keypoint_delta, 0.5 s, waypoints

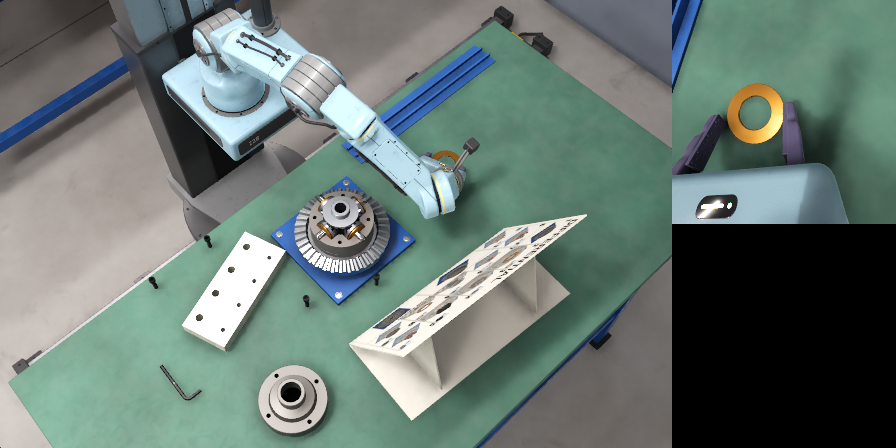R 218 1439 946, 38 61 70, 88 0 -48, 72. Base. Camera 1453, -3 87 49, 100 4 0

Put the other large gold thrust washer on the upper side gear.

R503501506501500500500500500 B500501500
